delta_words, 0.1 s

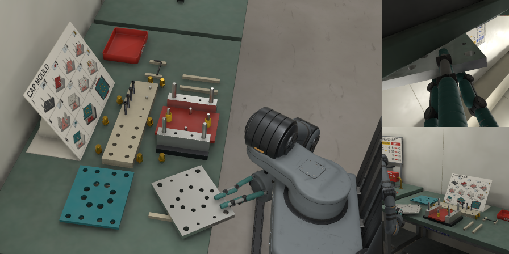R 143 1277 980, -89 -1 -46, 40 50 -77, 26. Base. Camera 1304, 3 70 72, 100 -4 0

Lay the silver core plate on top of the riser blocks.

R right 1 up 2 away 1 tipaway 0 close 26
